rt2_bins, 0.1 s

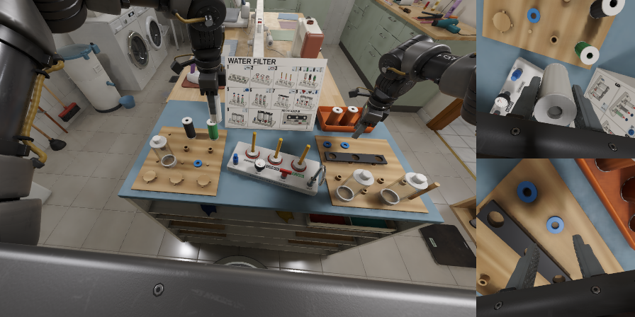R 655 -422 982, 0 0 -100, 91 -42 0, 46. L 591 126 1115, 0 0 -100, 100 8 0, 42. Camera 124 6 1463, 59 5 -80, 9 -100 0

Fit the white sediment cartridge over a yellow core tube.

0 128 128 128 128 128 128 148 124 112 129 128 128 126 182
